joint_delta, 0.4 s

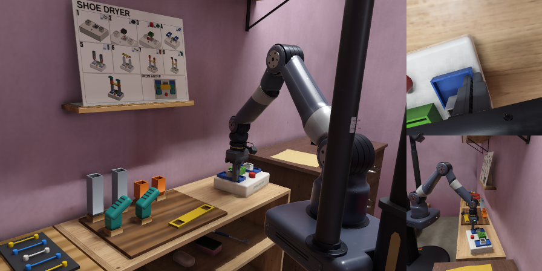R joints -5 52 80 0 47 153, 555 40 792, 0 0 -100, -52 85 0, 2. Torso joints 465. Base. Camera -557 691 1227, 89 -40 -20, -40 -92 5

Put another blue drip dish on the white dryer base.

R500502501500497500538 B500500500
